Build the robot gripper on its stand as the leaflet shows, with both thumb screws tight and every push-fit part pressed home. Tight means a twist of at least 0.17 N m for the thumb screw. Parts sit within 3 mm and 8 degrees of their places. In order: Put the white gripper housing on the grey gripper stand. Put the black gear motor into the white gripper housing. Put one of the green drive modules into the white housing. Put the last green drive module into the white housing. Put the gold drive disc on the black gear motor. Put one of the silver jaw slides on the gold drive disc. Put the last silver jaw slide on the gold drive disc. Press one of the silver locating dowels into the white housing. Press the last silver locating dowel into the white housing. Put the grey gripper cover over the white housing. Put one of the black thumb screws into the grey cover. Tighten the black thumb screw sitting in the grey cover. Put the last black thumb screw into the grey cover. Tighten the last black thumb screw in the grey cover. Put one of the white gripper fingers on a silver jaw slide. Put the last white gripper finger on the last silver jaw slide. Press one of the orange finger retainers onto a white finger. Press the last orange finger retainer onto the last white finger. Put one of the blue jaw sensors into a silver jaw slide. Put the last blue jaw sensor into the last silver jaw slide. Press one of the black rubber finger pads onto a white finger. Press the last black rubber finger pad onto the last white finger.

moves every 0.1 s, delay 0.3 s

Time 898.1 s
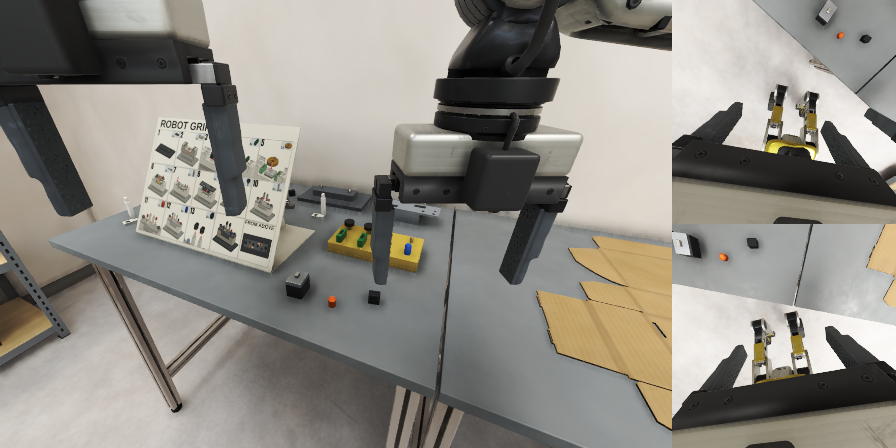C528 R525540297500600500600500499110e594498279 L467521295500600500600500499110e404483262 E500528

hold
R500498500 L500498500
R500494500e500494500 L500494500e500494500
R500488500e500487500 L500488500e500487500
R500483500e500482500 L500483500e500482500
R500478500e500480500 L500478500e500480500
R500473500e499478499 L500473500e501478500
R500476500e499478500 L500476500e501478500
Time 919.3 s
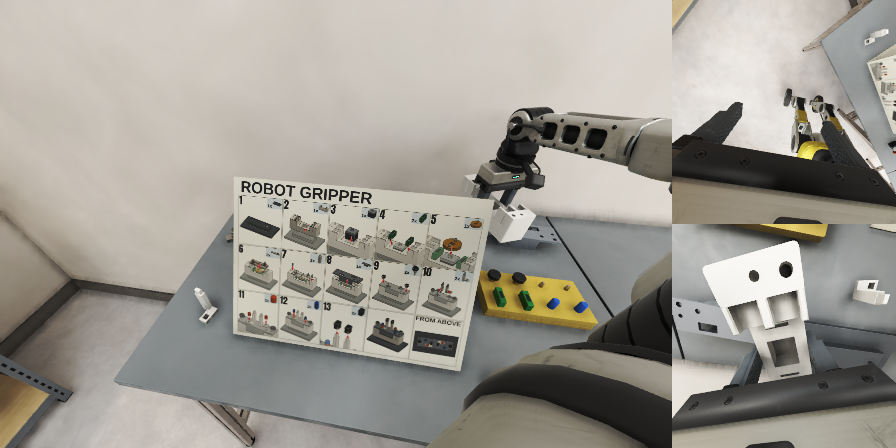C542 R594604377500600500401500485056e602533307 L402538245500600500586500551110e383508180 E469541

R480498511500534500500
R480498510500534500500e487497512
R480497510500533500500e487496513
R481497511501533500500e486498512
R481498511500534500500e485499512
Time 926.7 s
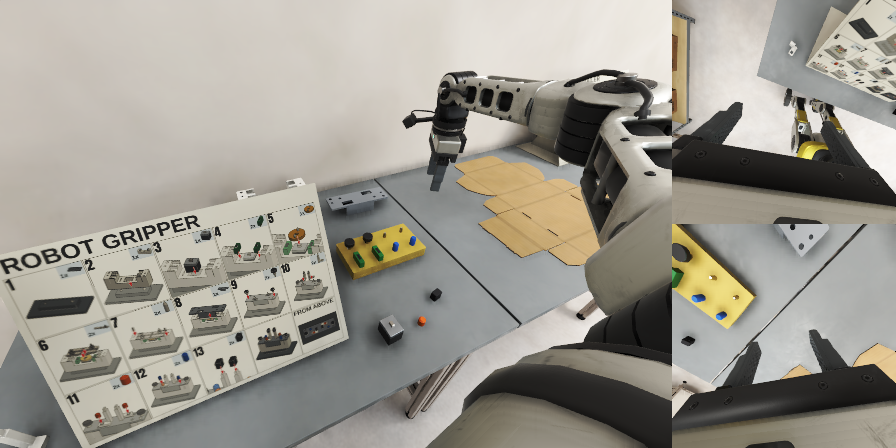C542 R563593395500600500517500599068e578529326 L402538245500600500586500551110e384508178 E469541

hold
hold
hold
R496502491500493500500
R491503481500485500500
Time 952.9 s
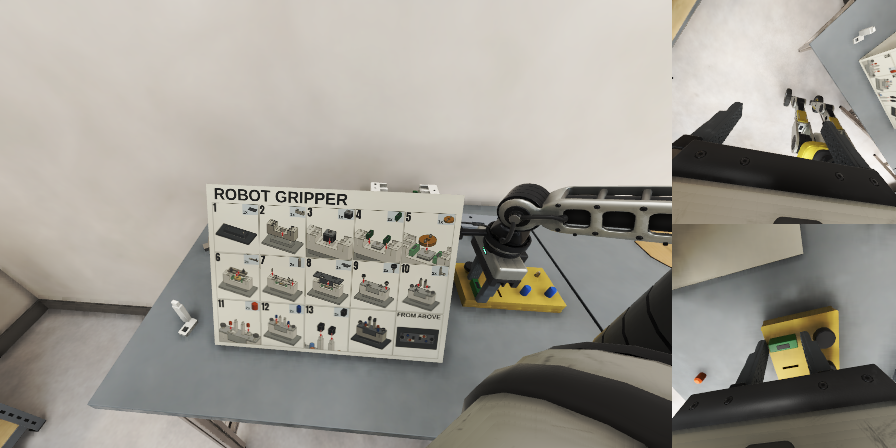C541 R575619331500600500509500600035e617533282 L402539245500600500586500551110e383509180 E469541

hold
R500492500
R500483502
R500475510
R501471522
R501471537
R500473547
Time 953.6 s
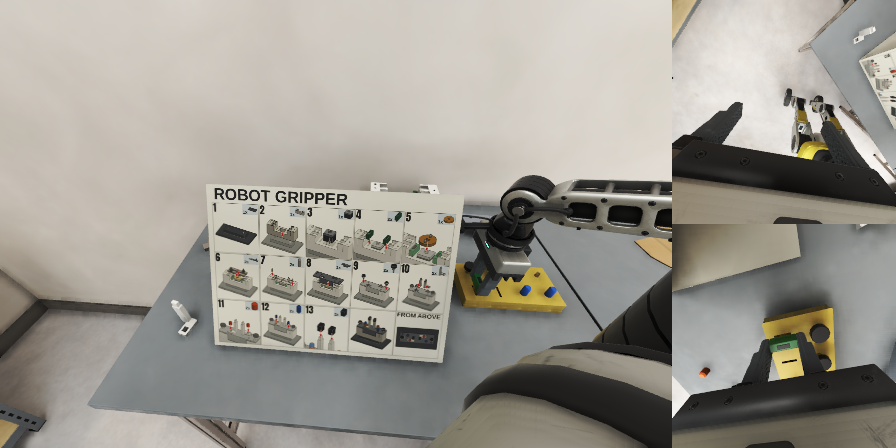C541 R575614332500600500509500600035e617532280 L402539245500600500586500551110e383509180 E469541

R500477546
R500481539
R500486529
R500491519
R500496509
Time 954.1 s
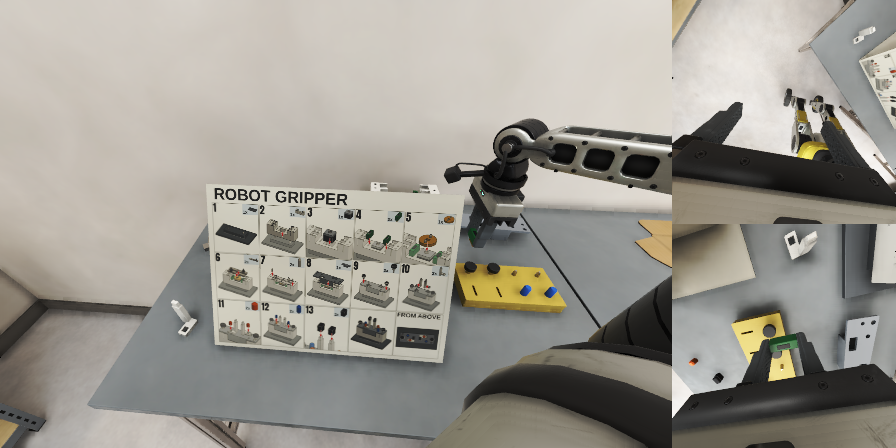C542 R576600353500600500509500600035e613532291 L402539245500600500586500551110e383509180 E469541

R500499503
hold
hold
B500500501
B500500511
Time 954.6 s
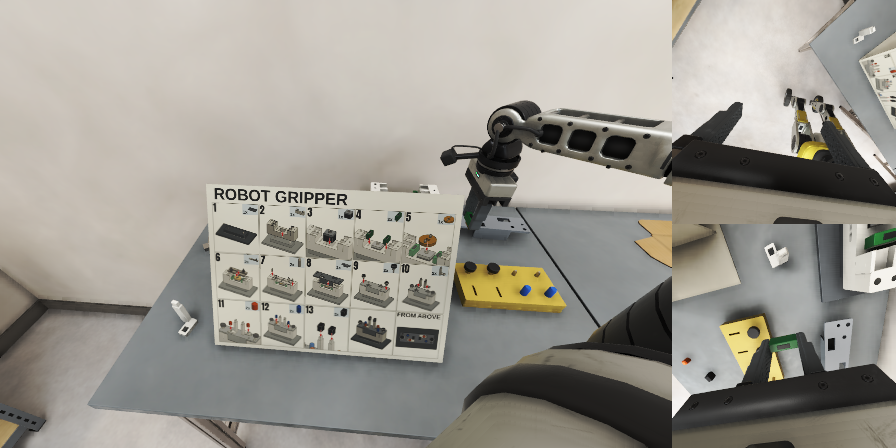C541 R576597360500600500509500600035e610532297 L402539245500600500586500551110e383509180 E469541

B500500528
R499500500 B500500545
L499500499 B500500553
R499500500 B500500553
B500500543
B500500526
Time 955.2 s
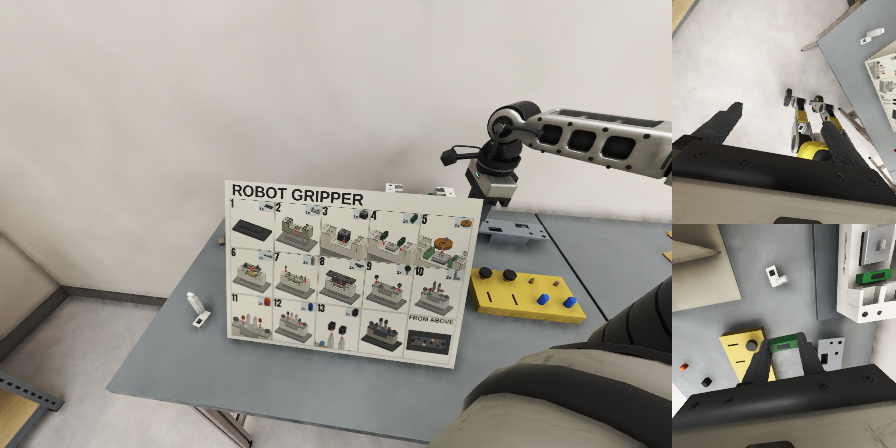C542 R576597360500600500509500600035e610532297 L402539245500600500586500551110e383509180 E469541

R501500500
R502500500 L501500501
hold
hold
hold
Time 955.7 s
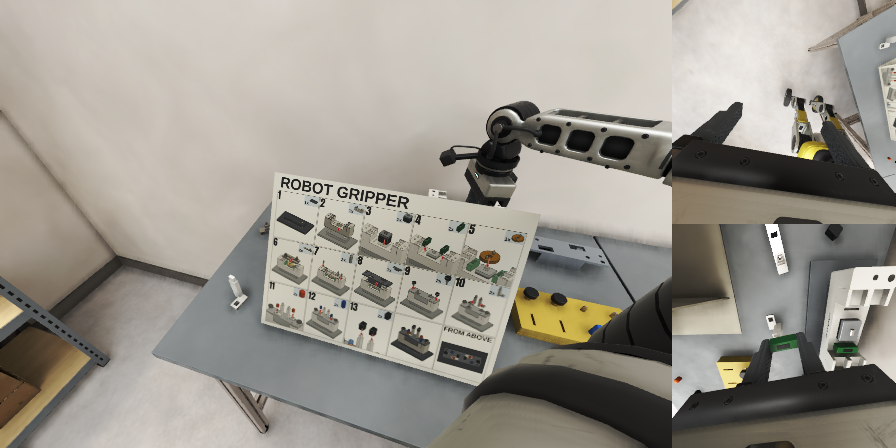C541 R576597360500600500509500600035e610532297 L402539245500600500586500551110e383509180 E469541

R500501510500502500500
R500502522500504500500
R499505537500507500500
R499507548500509500500
R499509550500510500500
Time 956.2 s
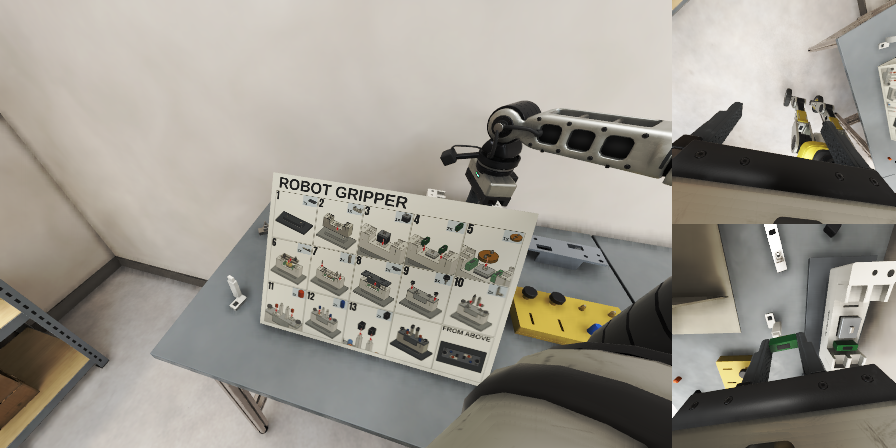C541 R576597363500600500511500599035e607532301 L402539245500600500586500551110e383509180 E469541

R499510544501509500500
R500512530501506499500
R500512516501503499500
R500508507
hold
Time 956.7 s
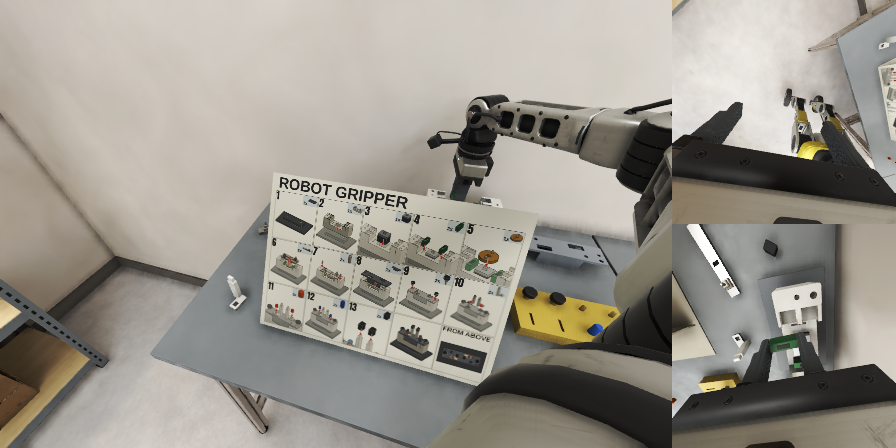C542 R576601385499600499525501597035e593534316 L402539245500600500586500551110e383509180 E469541

hold
hold
R500502500500501500500
R501503500500501499500
R501504500
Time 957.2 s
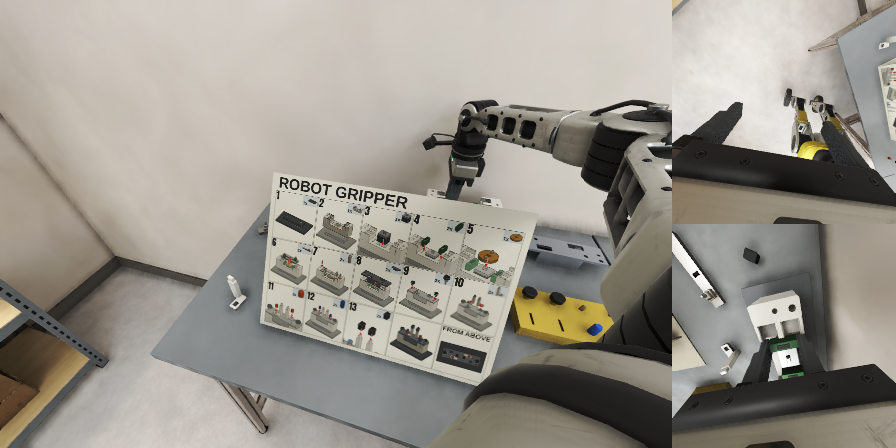C541 R576604389500600500528500596035e588535319 L402539245500600500586500551110e383509180 E469541

R500505500
R499507500
R500510500
R500513499
R500515499
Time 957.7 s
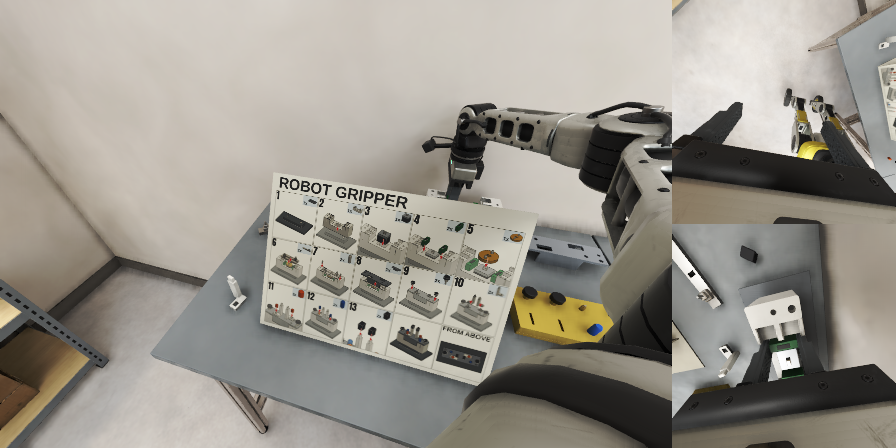C541 R576606389501600500529499596035e588536320 L402539245500600500586500551110e383509180 E469541

R500516500
R500515500
hold
hold
R501508500
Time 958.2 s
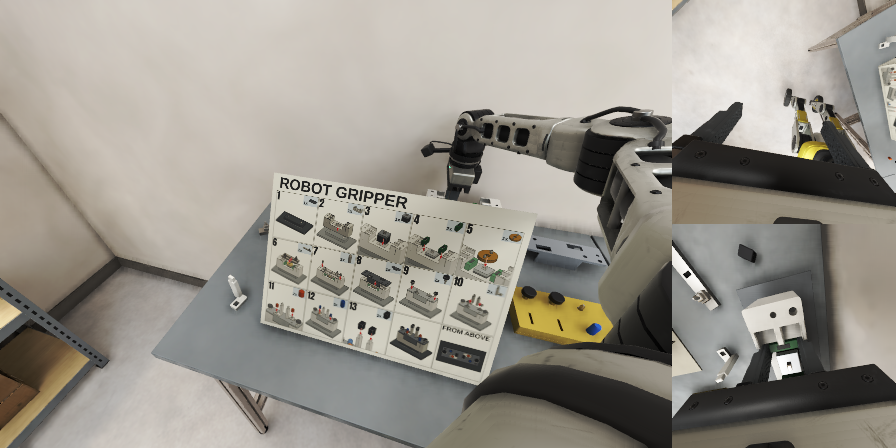C541 R576609390501600501529499596035e587537321 L402539245500600501586500551110e383509181 E469541

R501502500499500499511
R500501500
R500498500
hold
R500499500
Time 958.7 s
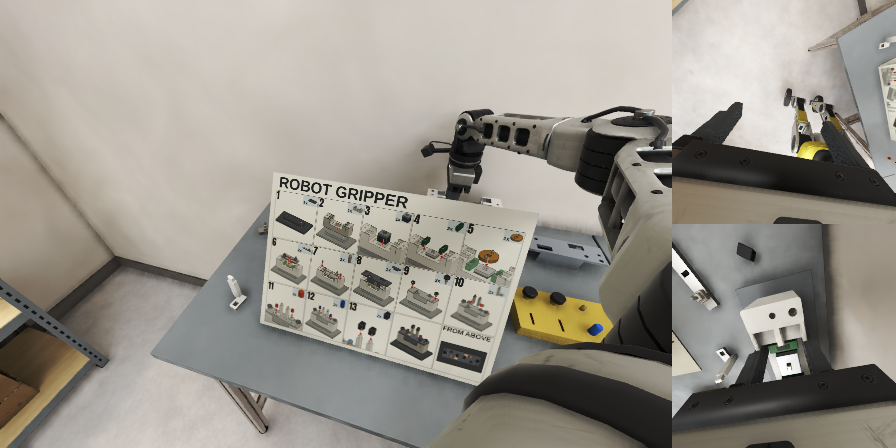C542 R576609389502600500529500596046e587537320 L402539245500600500586500551110e383509180 E469541

hold
hold
hold
Re499494501
hold
Re498491502
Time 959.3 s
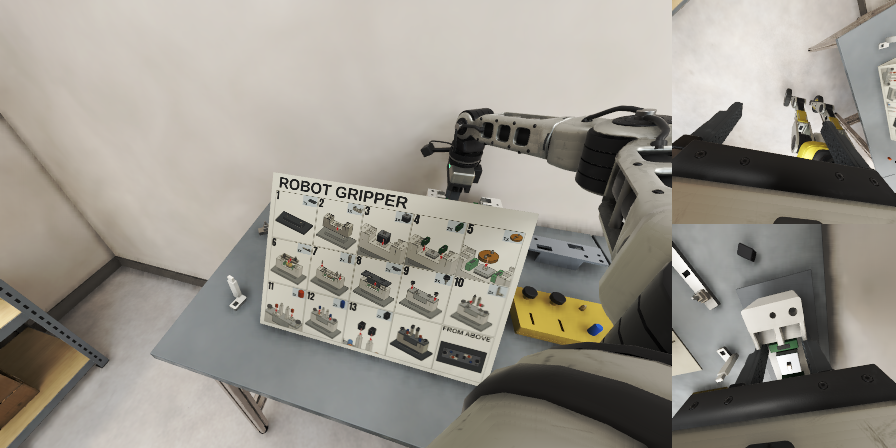C542 R576609389502600500529500596046e588537320 L402539245500600500586500551110e383509180 E469541

hold
Re497491502 Le500500501
Re497490503
hold
hold
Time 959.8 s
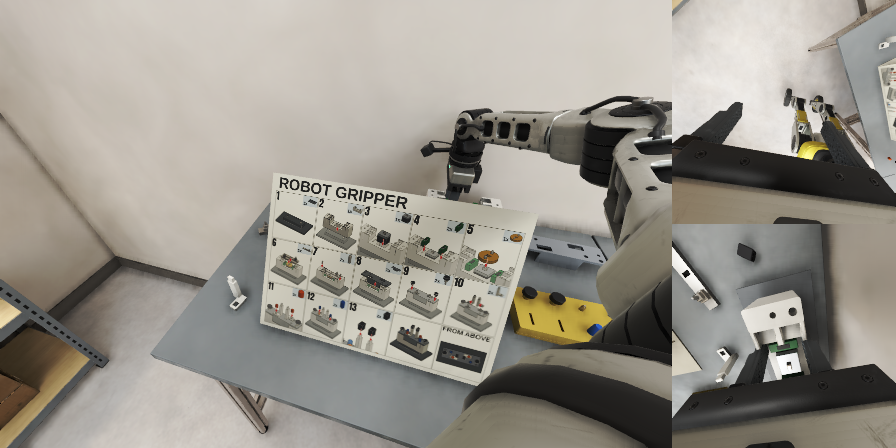C541 R576609389502600500529499596046e587534321 L402539245500600500586500551110e383509180 E469541

hold
hold
R500492500
R499483500500499500500
R496472499500496501500
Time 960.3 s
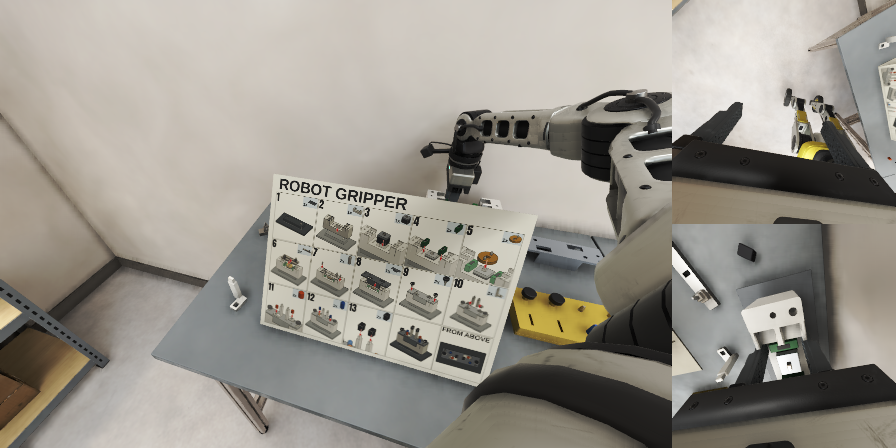C542 R576609389502600500529500596046e586532321 L402540245500600500586500551110e383509180 E469541

R492466498500491501500
R485471496500482500500
R478481494500474499500
R475492494500470500500
R474499494500468500500
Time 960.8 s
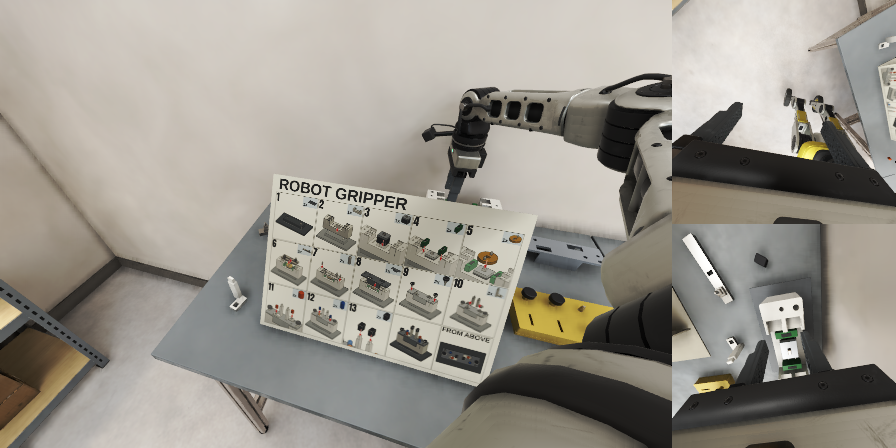C541 R573597389501600500519499598046e588528319 L402540245500600500586500551110e383509180 E469541

R472504494500467500500
R470508494500467500518
R469511493499467500500
R469512492499467500500
R469512493500468501500
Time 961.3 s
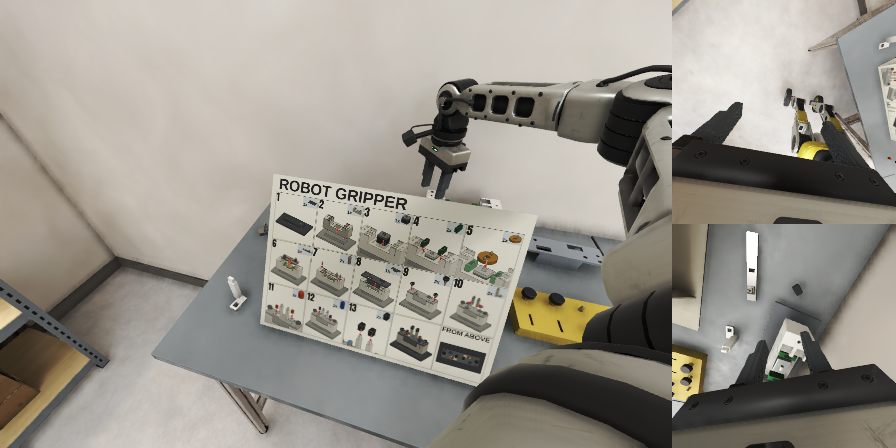C541 R559594385501600501461499592046e588526320 L402540245500600500586500551110e383509180 E469541

R471512493500468501500e489501506
R473511493500467500500e488498506
R474509494500467500500
R475509495500467500500
R475510494500467500500
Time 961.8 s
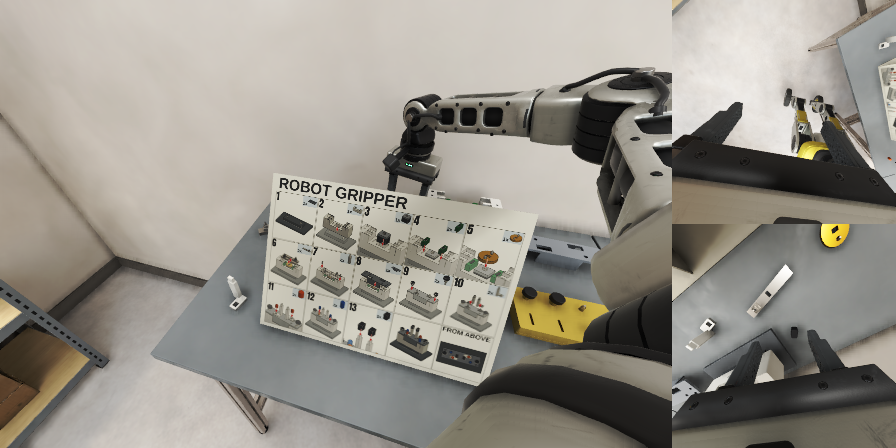C541 R543600381500600501415500552064e583527323 L402539245500600500586500551110e383509180 E469541

R475510494500468500500
R475510494500468500500
R476510494500467500500
R476510494500467500500
R475510494500467500500
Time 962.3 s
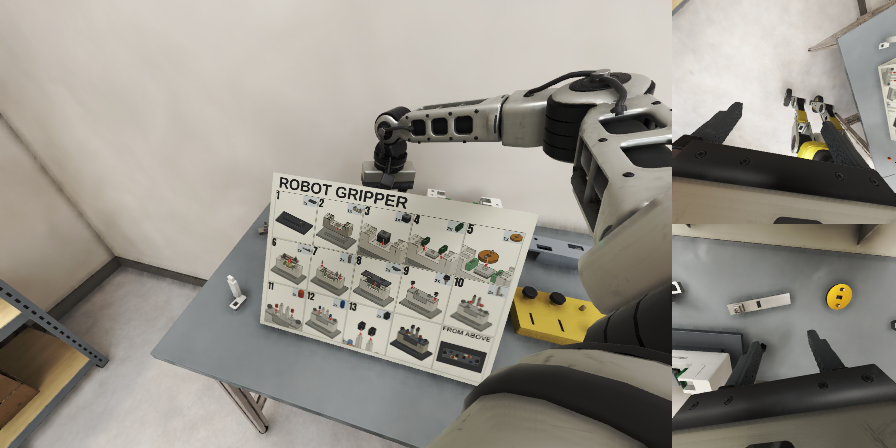C542 R529605378500600501400500493064e576528327 L402539245500600500586500551110e383509180 E469541

R475509495500467500500
R475510494500467500500
R476510494500467500500e481502506
R476512494500467500500
R477514495500469500500
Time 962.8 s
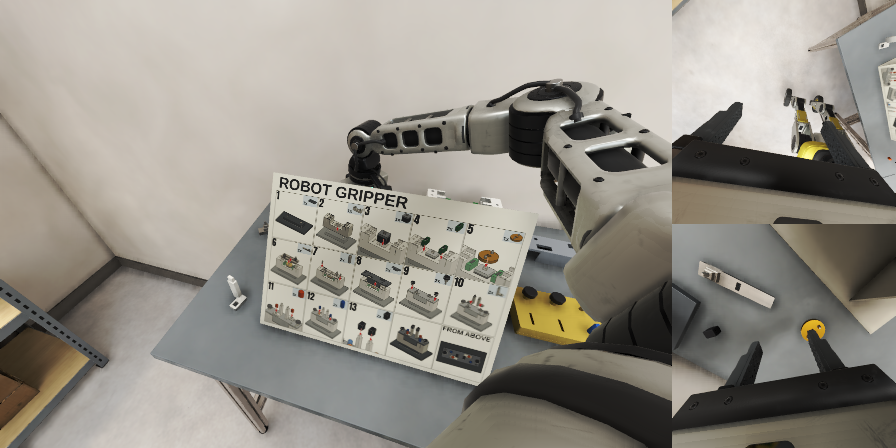C541 R514611375500600500428500431064e565532330 L402539245500600500586500551110e383509180 E469541

R483515496500476500500
R489513498500485501500
R495508499500492500500
hold
R500501500500500500500
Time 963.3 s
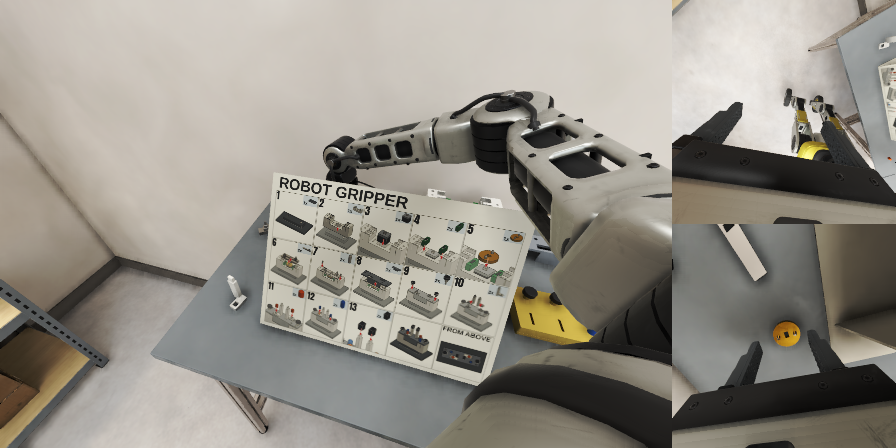C542 R504618373500600500468500405064e557534332 L402539245500600500586500551110e383509180 E469541

hold
R501501500
R501506500
R500511499
R499513499
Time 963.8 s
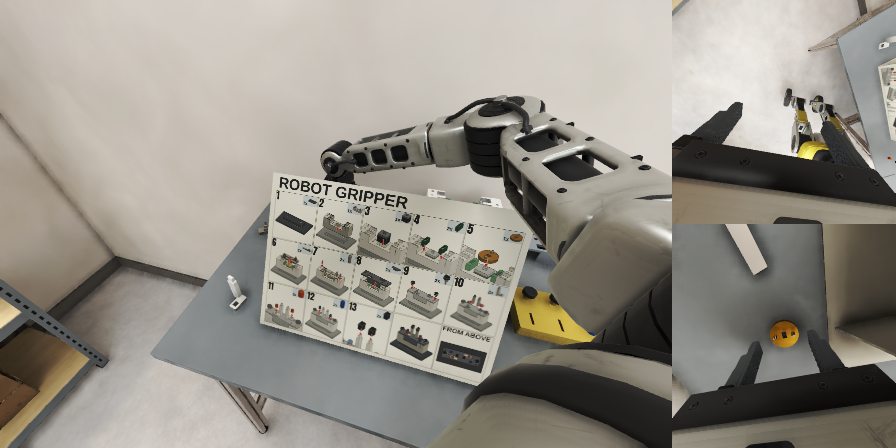C542 R503620373500600500472500404064e556536332 L402539245500600500586500551110e383509180 E469541

R500511500
R500508500
R500506500
hold
hold
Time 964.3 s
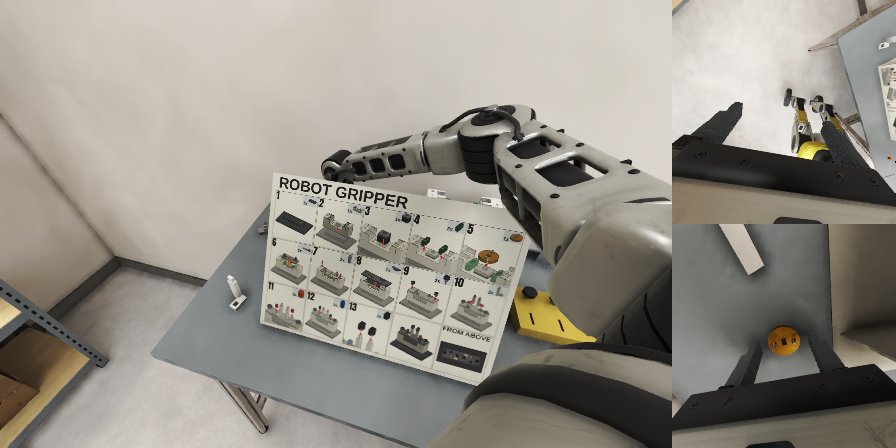C542 R503625372500600500471500404064e554538332 L402539245500600500586500551110e383509180 E469541

R500500500500500500460
R500500500500501500460
R500500500500501500460
R500500500500500500490
R500500500500500500490
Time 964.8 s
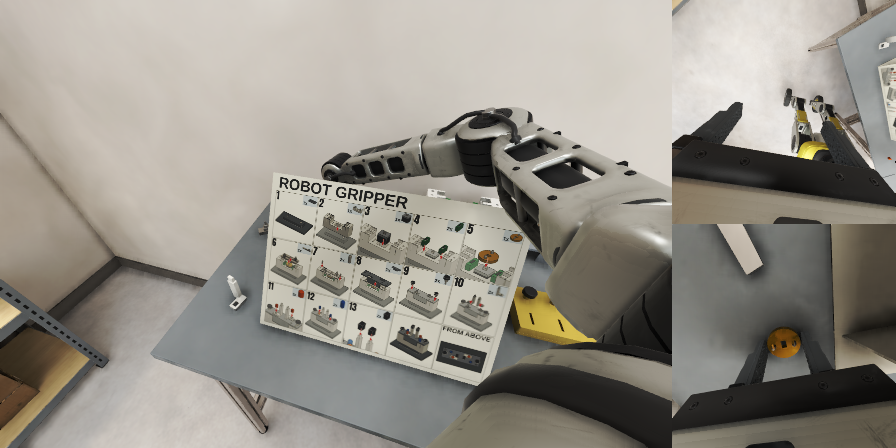C541 R503626372500600500471500404043e554539332 L402539245500600500586500551110e383509180 E469541

R500500500500500500490
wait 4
R501490500
R504479501
R516468503
R531463505
R546466509
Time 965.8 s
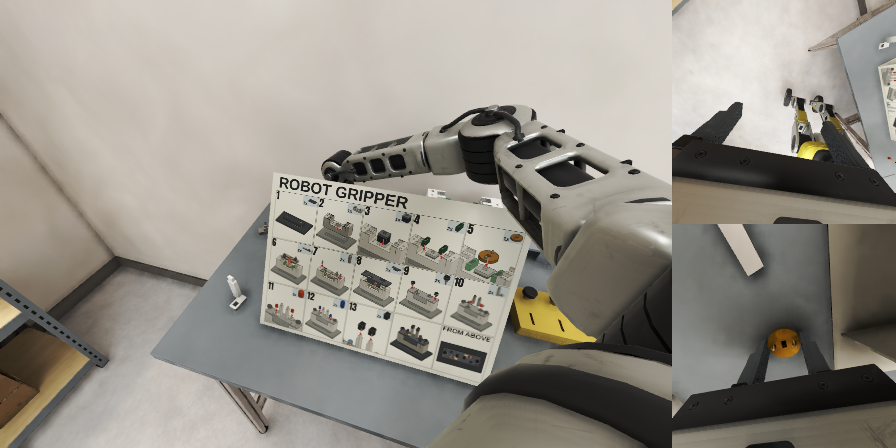C542 R504623372500600500471500404043e555538332 L402539245500600500586500551110e383509180 E469541

R556473511
R560478511
R560479511
R560480511
R561480512e527494484
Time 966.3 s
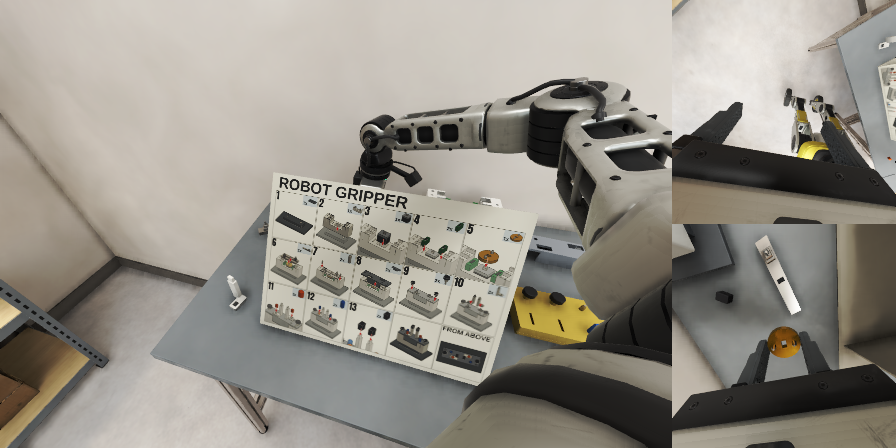C542 R526607376500600500471500404043e572530328 L402539245500600500586500551110e383509180 E469541

R561480512
R560481511
R559486511500500500500
R556494511
R545508508
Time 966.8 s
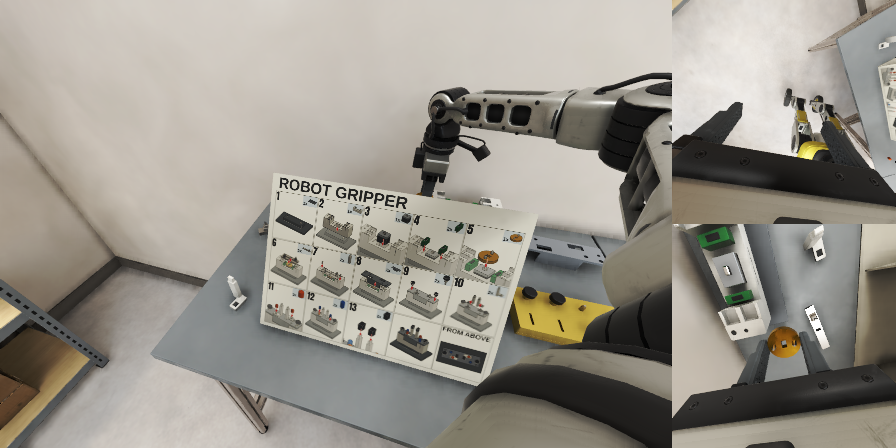C542 R559596382500600500471500404043e589528319 L402539245500600500586500551110e383509180 E469541

R531520506
R516523504
R506519502
R501511500
R500503500
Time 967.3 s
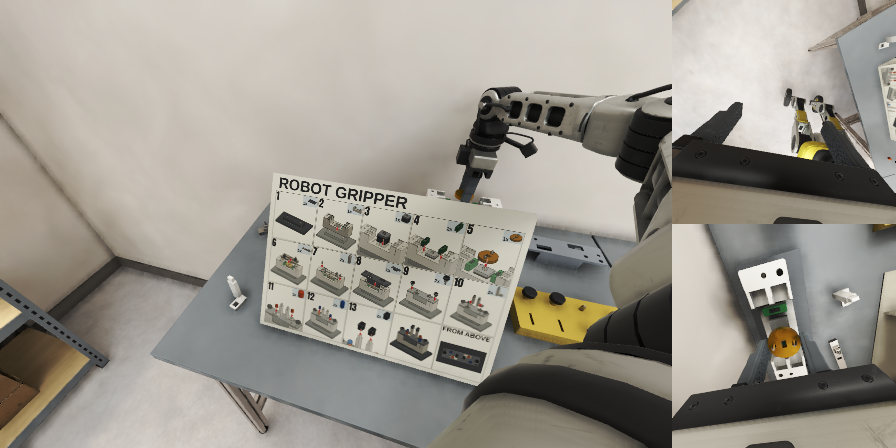C542 R583599386499600500471500404043e593530316 L402539245500600500586500551110e383509180 E469541

hold
hold
R499501500
R499502501
R500503501
R500504500
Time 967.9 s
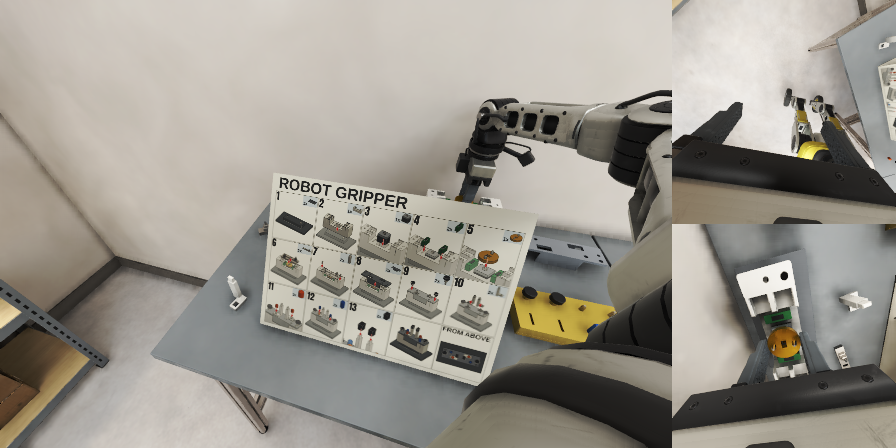C542 R584603387500600500471500404043e592532317 L402539245500600500586500551110e383509180 E469541

R500506500
R500507500
hold
hold
hold
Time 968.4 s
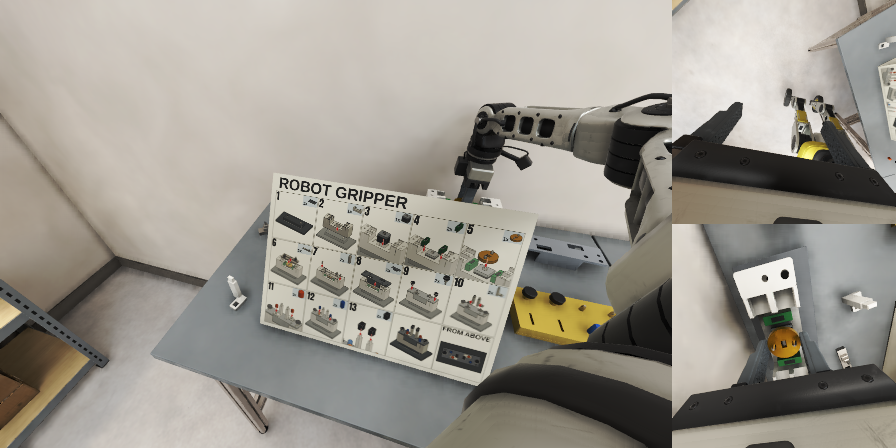C541 R584605387500600500471500404043e592532317 L402539245500600500586500551110e383509180 E469541

R499501500500500500511
hold
R500500500
hold
hold
hold
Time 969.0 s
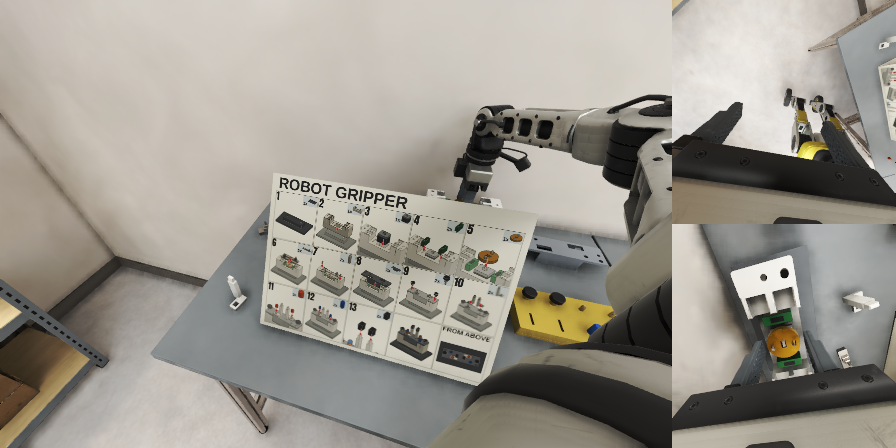C542 R583606387500600500471500404054e591533317 L402539245500600500586500551110e383509180 E469541

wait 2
R500493500
R499485500
R496480497500499500500
R490480493500498500476
R477486486500495500500
R464495480500492500500
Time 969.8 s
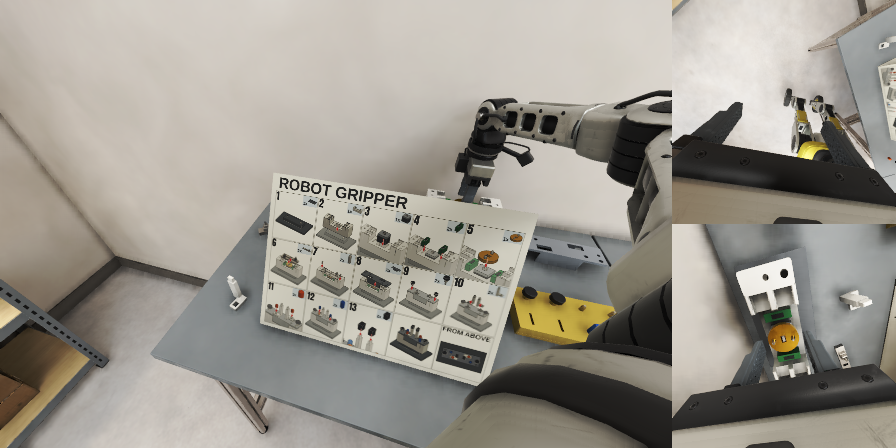C542 R583602387500600500471500404054e592532317 L402539245500600500586500551110e383509180 E469541

R455502475500490500500e505497495
R452508473499490500500e501497498
R453516473499490500500e497501503
R458523476500491500500e494503505
R470529482500494500500e492503507
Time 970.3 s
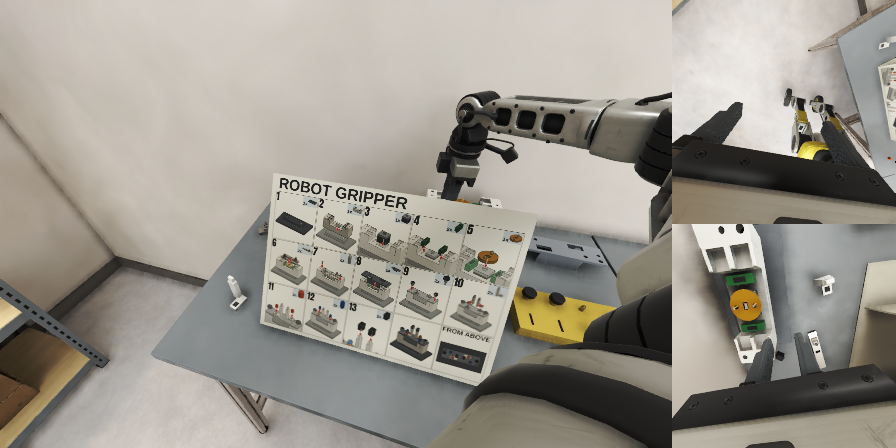C541 R566598377500600501484501401030e597530313 L402539245500600500586500551110e383509180 E469541

R482530489499496500500
R491525495
R496518499500499501500
R499509500
hold
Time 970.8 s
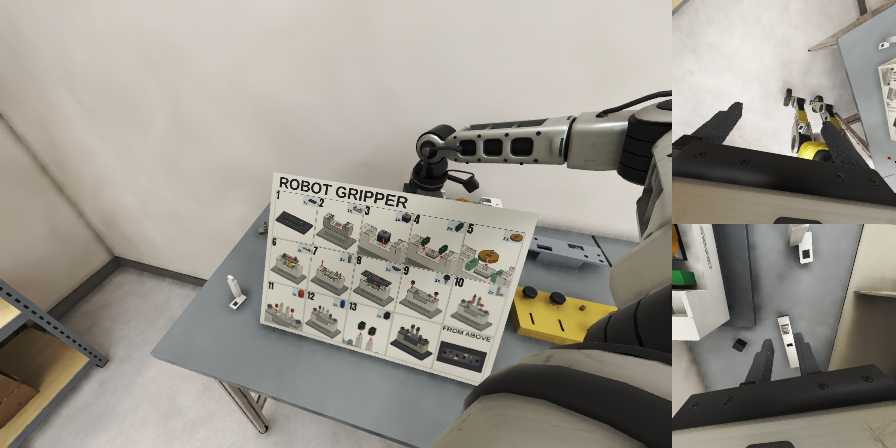C541 R549611368501600500496500400030e593531316 L402539245500600500586500551110e383509180 E469541

R500500500
hold
R501501500
R501508500
R501515499500501500500
R500517499
R499515500
